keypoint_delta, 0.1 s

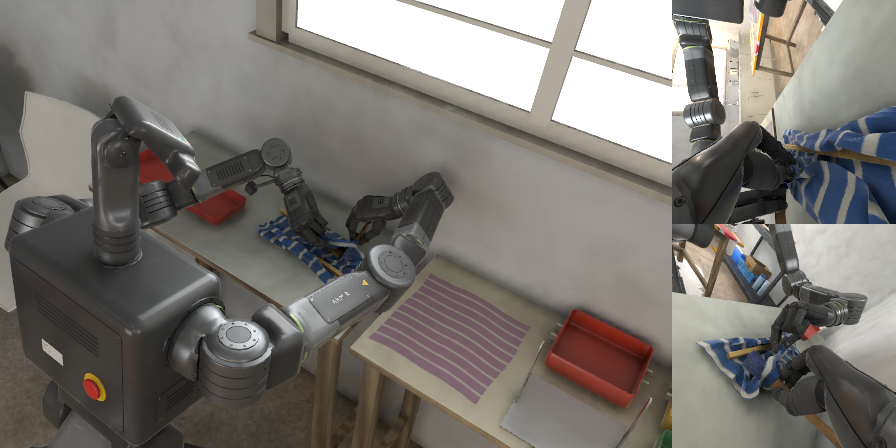R 118 930 1069, -20 97 14, -96 -23 18, 0, tips 20 41 124, 25 57 127, 6 52 125, -10 43 56, -22 42 51. L 30 930 1054, 66 75 -3, 5 0 100, 0, tips 14 -40 125, 24 -48 125, 7 -51 128, -10 -43 56, -22 -41 51. Base. Camera 1757, 4 64 77, 100 -7 0

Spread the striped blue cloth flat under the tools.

R503499502495499502495498501t501537478i494477489m499484490r500500500l501499500 L500499504500500496499500496t507457474i492520489m496524484r500500500l501501501 B500500500
